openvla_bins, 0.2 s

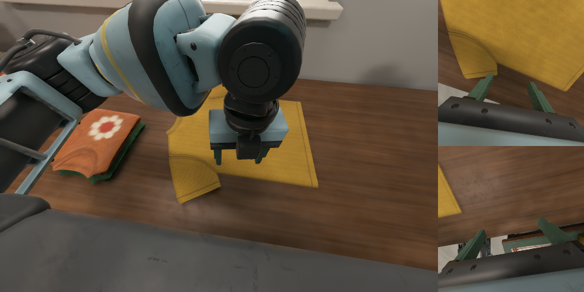R 457 57 194, 0 54 84, 99 11 -7, 110. L 41 26 312, 0 54 84, 100 -3 2, 73. Base. Head 8 57. Camera 1115, 0 -55 -84

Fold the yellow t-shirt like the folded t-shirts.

128 128 128 128 128 128 255 107 141 129 129 120 115 143 128 128 128 128 128
